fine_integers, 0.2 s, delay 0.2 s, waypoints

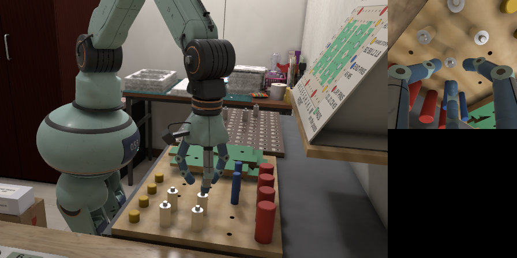R 405 -403 975, 0 0 -100, -31 95 1, 36, tips 0 -26 146, 23 13 147, -22 13 146. Base. Camera 500 -1054 1311, -17 93 -32, 98 19 3
40456,-40333,97459,4905,-30998,-80,3621,0,-2645,14608,2266,1300,14650,-2231,1287,14629,0,0,0

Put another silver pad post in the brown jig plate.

40516,-40743,97123,4896,-31013,10,3623,0,-2676,14613,2353,1302,14660,-2290,1361,14640,-9,15,2
